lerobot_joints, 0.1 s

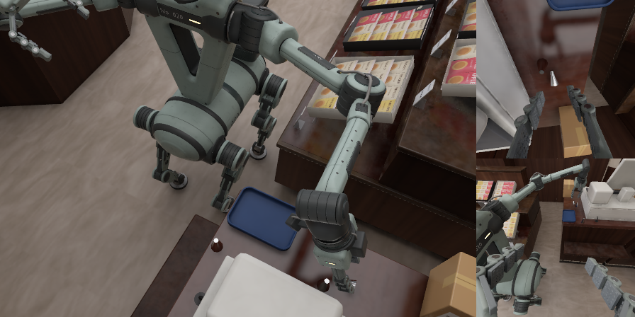R joints 84 46 -34 107 -52 90 -5, 415 -76 1103, -7 81 -59, 98 -4 -17, 116. L joints 109 66 -93 67 -113 108 -90, 542 643 908, -5 40 -92, -99 -13 0, 49. Torso joints 230. Camera 811 544 1623, -47 -25 -85, -46 89 0
{"right_j1.pos": 84.4, "right_j2.pos": 46.3, "right_j3.pos": -33.8, "right_j4.pos": 107.3, "right_j5.pos": -51.8, "right_j6.pos": 90.0, "right_j7.pos": -5.4, "right_grip.pos": 100, "left_j1.pos": 108.8, "left_j2.pos": 66.4, "left_j3.pos": -93.2, "left_j4.pos": 66.8, "left_j5.pos": -113.3, "left_j6.pos": 107.8, "left_j7.pos": -89.5, "left_grip.pos": 42, "t1.pos": 230.2}

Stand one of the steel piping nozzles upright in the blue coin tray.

{"right_j1.pos": 84.4, "right_j2.pos": 46.3, "right_j3.pos": -33.8, "right_j4.pos": 107.3, "right_j5.pos": -51.8, "right_j6.pos": 90.0, "right_j7.pos": -5.4, "right_grip.pos": 100, "left_j1.pos": 107.6, "left_j2.pos": 67.4, "left_j3.pos": -93.3, "left_j4.pos": 68.3, "left_j5.pos": -113.3, "left_j6.pos": 106.2, "left_j7.pos": -89.6, "left_grip.pos": 42, "t1.pos": 230.3}
